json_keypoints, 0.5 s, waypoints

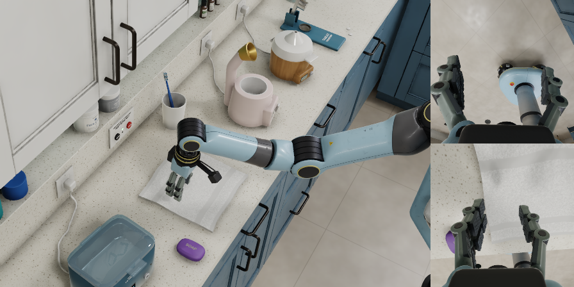R 630 -416 77, 4 -11 -99, -72 -69 4, 50. L 616 241 -24, 0 0 -100, 0 -100 0, 104. Camera 965 681 1430, -25 -65 -71, -96 27 9
{"right": {"points": [625.4, -403.2, 196.2, 655.4, -391.7, 75.4, 604.9, -440.1, 78.5]}, "left": {"points": [615.8, 240.9, 96.0, 615.7, 179.1, -24.0, 615.8, 303.1, -23.9]}}

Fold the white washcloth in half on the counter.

{"right": {"points": [634.6, -384.1, 161.9, 659.3, -357.9, 41.7, 609.2, -411.0, 42.0]}, "left": {"points": [615.7, 240.8, 96.1, 615.6, 178.9, -24.0, 615.7, 302.9, -23.9]}}
